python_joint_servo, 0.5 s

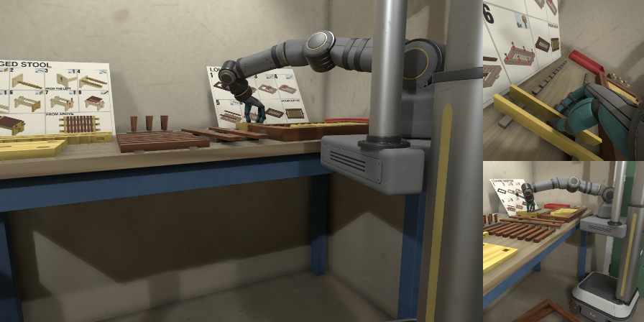R joints -32 70 35 37 -72 94 139, 560 293 833, 30 4 -95, 21 -98 2, 12, tips 13 27 105, 18 51 105, 3 52 105. Torso joints 455. Base. Camera -605 500 893, 98 -13 -17, -14 -99 -2
arm.servo_j([-0.555, 1.223, 0.608, 0.651, -1.260, 1.638, 2.426])
arm.gripper.move(0.012)
arm.move_thumb(0.013, 0.027, 0.105)
arm.move_index(0.018, 0.051, 0.105)
arm.move_middle(0.003, 0.052, 0.105)
torso.move(0.455)
base.move(0.000, 0.000, 0.000)

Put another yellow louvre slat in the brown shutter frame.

arm.servo_j([-0.554, 1.219, 0.608, 0.656, -1.259, 1.638, 2.428])
arm.gripper.move(0.001)
arm.move_thumb(0.013, 0.033, 0.105)
arm.move_index(0.018, 0.046, 0.105)
arm.move_middle(0.003, 0.047, 0.105)
